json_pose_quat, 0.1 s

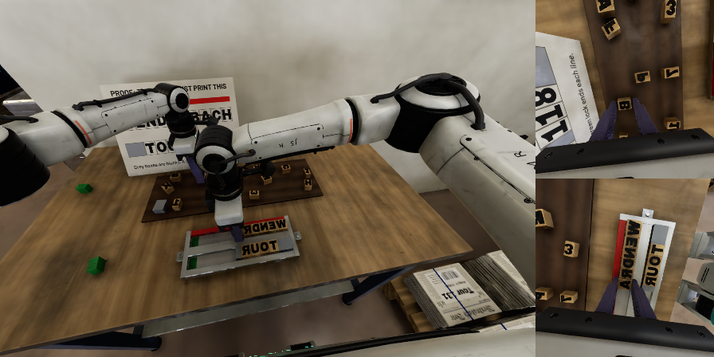R 385 39 35, -1 -1 -100, -100 -6 1, 29. L 613 164 33, 0 0 -100, -100 -5 0, 37. Base. Camera 150 -10 465, 69 -9 -72, -12 -99 0
{"right": {"position": [0.385, 0.039, 0.035], "rotation": [0.006, 0.727, -0.686, 0.001], "gripper": 0.029}, "left": {"position": [0.613, 0.164, 0.033], "rotation": [0.000, -0.724, 0.690, -0.002], "gripper": 0.037}, "base": [0.000, 0.000, 0.000]}

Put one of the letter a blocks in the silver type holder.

{"right": {"position": [0.386, 0.037, 0.033], "rotation": [0.007, 0.727, -0.687, 0.001], "gripper": 0.044}, "left": {"position": [0.613, 0.164, 0.031], "gripper": 0.022}}
